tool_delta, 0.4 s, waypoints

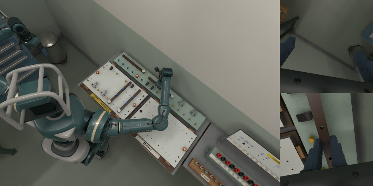R 239 997 486, 3 100 3, 68 -5 73, 16. L -581 853 636, 0 100 0, -94 0 34, 110. Base. Camera 1047, 8 91 40, 100 -9 0

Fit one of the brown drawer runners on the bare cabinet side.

R448433496501498553484 L500500500 B500500500
